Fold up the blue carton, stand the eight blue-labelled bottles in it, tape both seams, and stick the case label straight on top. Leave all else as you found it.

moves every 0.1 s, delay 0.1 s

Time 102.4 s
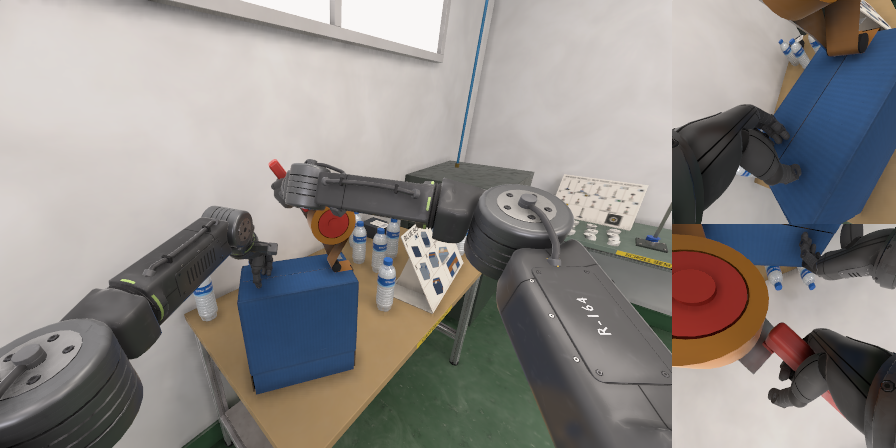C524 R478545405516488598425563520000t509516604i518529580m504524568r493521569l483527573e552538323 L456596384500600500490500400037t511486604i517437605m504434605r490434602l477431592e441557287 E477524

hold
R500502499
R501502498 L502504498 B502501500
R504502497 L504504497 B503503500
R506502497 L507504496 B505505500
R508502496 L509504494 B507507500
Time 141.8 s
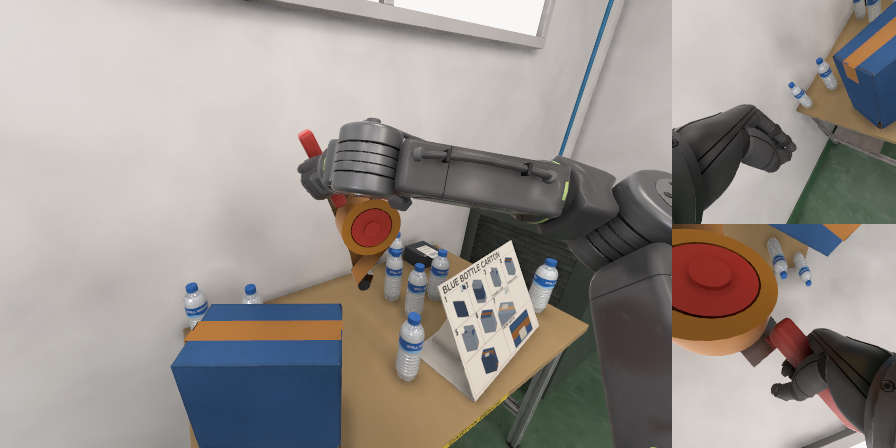C525 R498528369516488598425563521000t508523605i520532575m504526568r493521569l484527573e578531313 L384572305500600500505500400000t510463602i519459605m503457606r489458602l477456592e372551211 E477524

B510447526
B508453523
B507460520
B506468516
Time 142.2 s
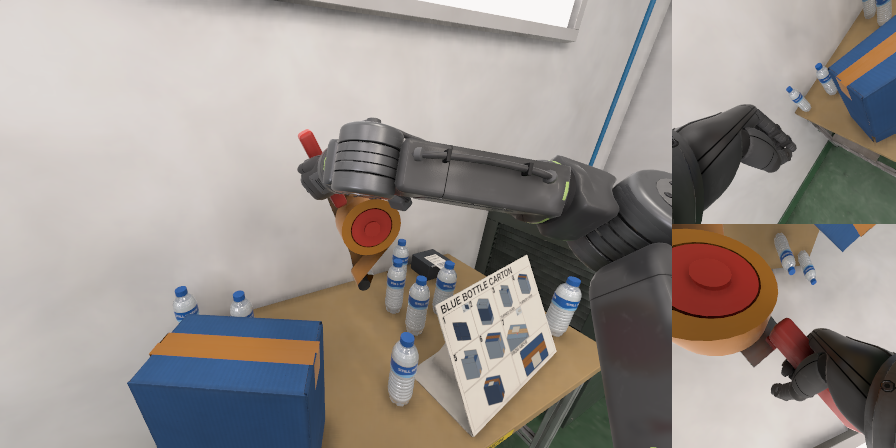C525 R498528369516488598425562520000t508523605i520532575m504526568r493521569l484527573e577531312 L384572305500600500505500400000t510463602i519459605m503457606r489458602l477456592e371551211 E477524

Li500502499 B504477512
B502485507
B501493504
Li499501500 B502496508
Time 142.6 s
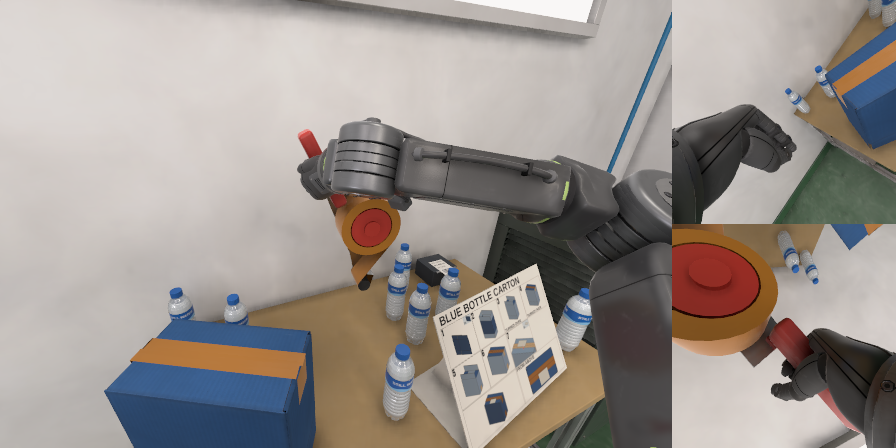C525 R497528369516488598425562520000t508523605i520532575m504526568r493521569l484527573e577531312 L384572304500600500505500400000t510463602i519459605m503457606r489458602l477456592e371551210 E477524

B505494519
B509488533
B512483547
B514478558
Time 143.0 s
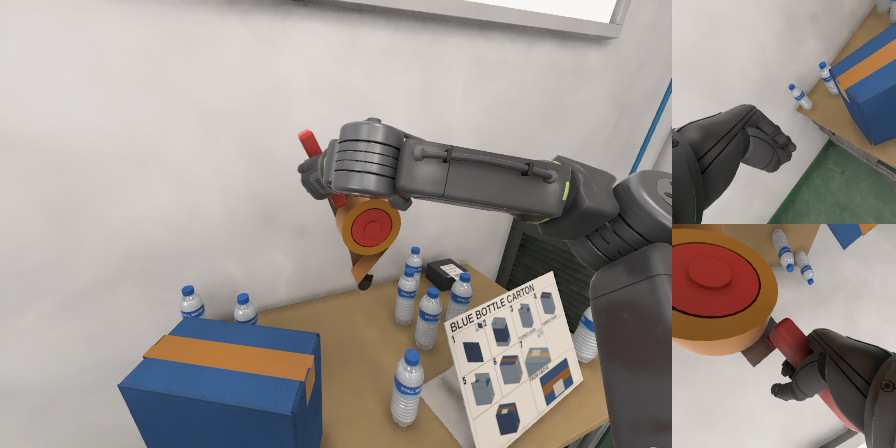C524 R498528369516487598425563521000t508523605i520532575m504526568r493521569l484527573e579531314 L384572305501600500505500400000t510463602i518459605m503458606r489458602l477456592e373551212 E477524

B517475566
B519474572
B520473576
B519473576
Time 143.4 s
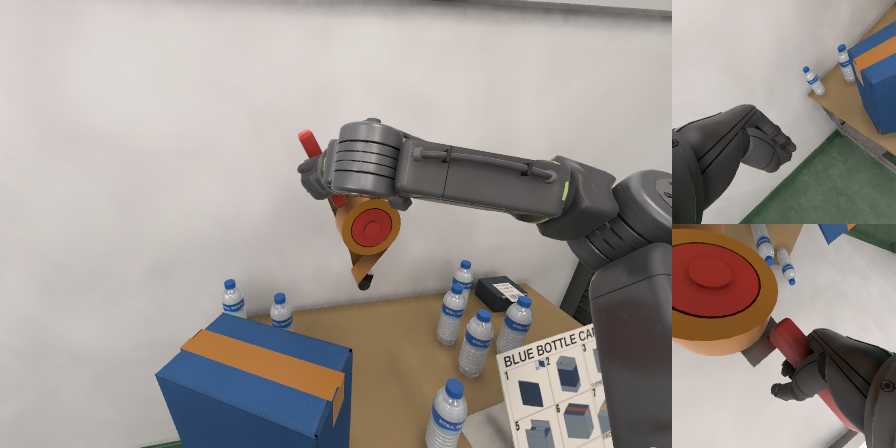C525 R498528369516488598425563521000t508523605i520532575m504526568r493521569l484527573e578531313 L384572305500600500505500400000t510463602i518459605m503458606r489458602l477456592e372551211 E477524

B518474573
B517476566
B515478558
B512482547
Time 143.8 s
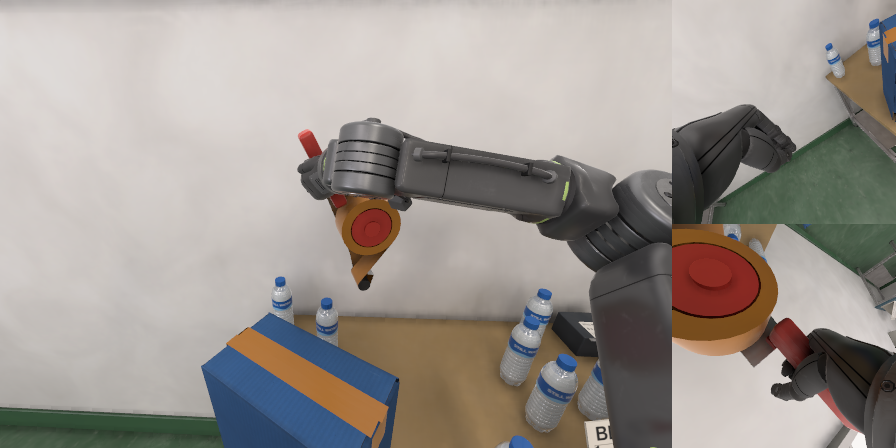C525 R498528369517488598425563521000t508523605i520532575m504526568r493521569l484527573e578531312 L384572305500600500505500400000t510463602i518459605m503458606r489458602l477456592e372551211 E477524

B508487534
B505493520
hold
hold
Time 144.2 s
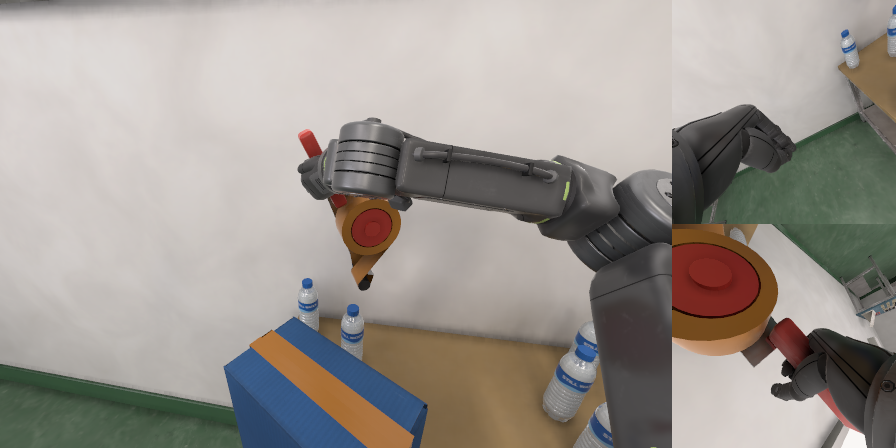C525 R498528369517488598425563521000t508523605i520532575m504526568r493521569l484527573e578531312 L384572304500600500505500400000t510463602i518459605m503458606r489458602l477456592e372551210 E477524

hold
hold
hold
hold
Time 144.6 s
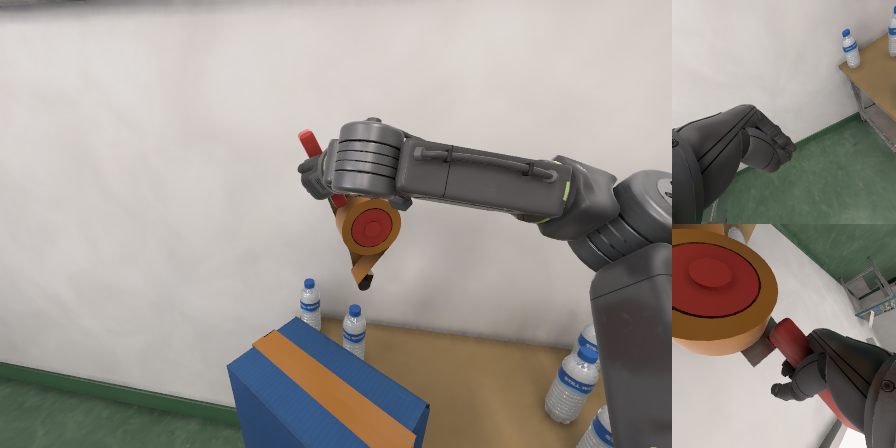C525 R498528369516488598425563521000t508523605i520532575m504526568r493521569l484527573e578531313 L384572305500600500505500400000t510463602i518459605m503458606r489458602l477456592e372551211 E477524

hold
hold
E499501
E485510
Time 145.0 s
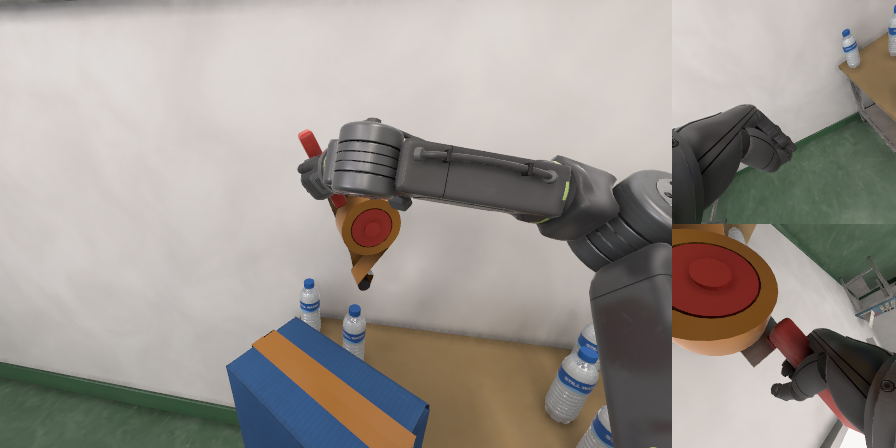C525 R498528369516488598425563521000t508523605i520532575m504526568r493521569l484527573e578531312 L384572305500600500505500400000t510463602i518459605m503458606r489458602l477456592e372551211 E477524

E458527
E428546
E408559
E410558
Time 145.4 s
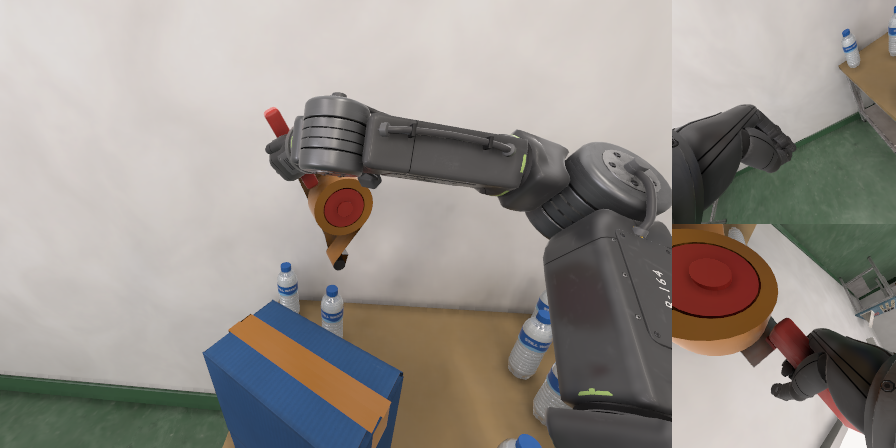C530 R478526368503488599423563510000t508523605i520532575m504526568r493521569l484527573e566529323 L374570289500600500518500402000t510463602i518459605m503458606r489458602l477456592e375549194 E469529

E434542
hold
hold
hold
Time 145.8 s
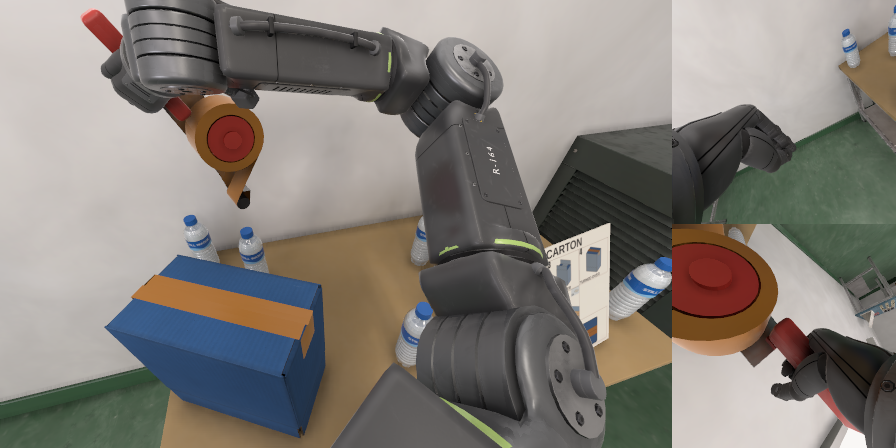C541 R436522356472488595423563486000t508523605i520532575m504526568r493521569l484527573e533525340 L361566248500600500548500412000t510463602i518459605m503458606r489458602l477456592e392545159 E451540

hold
hold
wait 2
Re501494497
Re504485493
